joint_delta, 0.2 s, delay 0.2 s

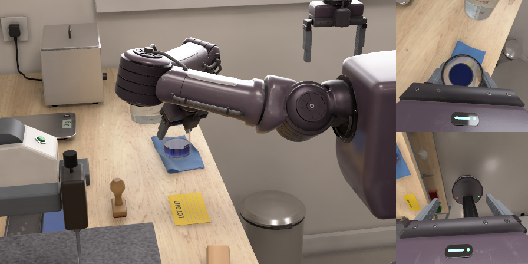R joints 148 1 -102 87 -84 59 173, 371 61 286, 0 0 -100, 0 -100 0, 110. L joints -34 105 30 118 -61 -21 146, 517 409 59, 54 22 -82, 37 -93 0, 70. Torso joints 681. Camera -1002 606 752, 90 -15 -41, -17 -99 -1

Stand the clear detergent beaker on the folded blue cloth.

L507497501505491501503526
